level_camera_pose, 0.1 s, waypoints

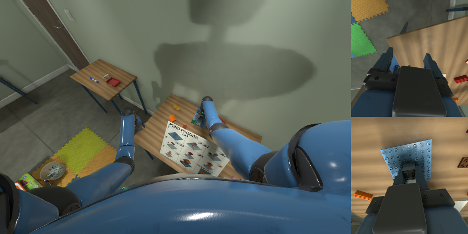R 224 876 537, 0 100 0, 88 1 -47, 31. L -289 826 402, 0 100 -1, 85 0 53, 84. Base. Camera 1678, 0 85 53, 100 0 0
R556719384500600500588501453031 L428707351500600499585500553084 B500500500

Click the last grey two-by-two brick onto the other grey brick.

R556719384500600500588500453051 L428707351500600499584500554084
